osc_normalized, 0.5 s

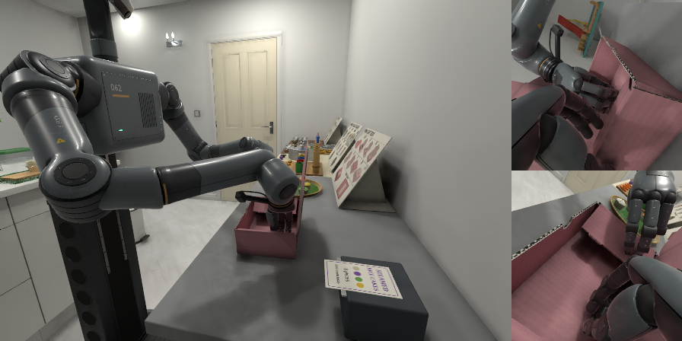R 553 -41 19, 1 0 -100, -4 100 0, 5, tips 17 36 124, 24 58 124, 6 58 125, -14 58 121. L 550 105 63, 55 -18 -82, -3 97 -24, 45, tips 17 -17 123, 26 -79 125, 6 -77 125, -13 -41 67. Base. Camera 638 -622 362, -23 94 -25, 97 23 -2

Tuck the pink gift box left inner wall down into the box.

[0.000, 0.000, 0.000, 0.000, 0.000, 0.000, 0.74, 0.000, 0.000, 0.000, 0.000, 0.000, 0.000, 0.000, 0.000, 0.000, 0.000, 0.000, 0.000, -0.010, 0.031, -0.070, 0.316, -0.255, 0.037, 0.34, 0.004, -0.038, -0.002, 0.001, 0.025, 0.001, 0.000, 0.023, -0.002, 0.000, 0.000, -0.013, 0.000, 0.000, 0.000]
